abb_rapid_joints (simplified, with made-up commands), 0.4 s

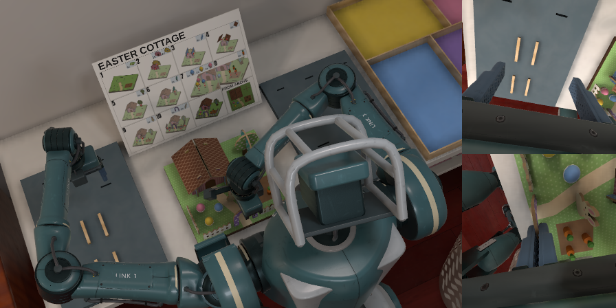R joints 91 0 -101 110 -93 79 20, 273 72 92, 0 -1 -100, 100 1 0, 3. L joints 127 68 -125 93 -77 89 21, 450 419 217, 0 0 -100, 1 -100 0, 90. Torso joints 380. Base. Camera -334 317 1614, 45 -16 -88, -41 -91 -4
T_ROB_R: MoveAbsJ [91.1,-0.1,-101.2,110.5,-92.6,79.4,20.2], v10, fine, tool0;
T_ROB_R: g_MoveTo 3.2;
T_ROB_L: MoveAbsJ [126.9,67.7,-125.2,93.1,-76.9,88.8,21.5], v10, fine, tool0;
T_ROB_L: g_MoveTo 89.8;
Set_torso [379.8];
Set_base [0.0,0.0,0.0];

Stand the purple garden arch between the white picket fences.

T_ROB_R: MoveAbsJ [90.9,-0.1,-101.5,110.5,-92.9,79.2,20.3], v10, fine, tool0;
T_ROB_R: g_MoveTo 16.2;
T_ROB_L: MoveAbsJ [126.9,67.7,-125.1,93.1,-76.8,88.8,21.5], v10, fine, tool0;
Set_base [0.0,0.1,0.0];
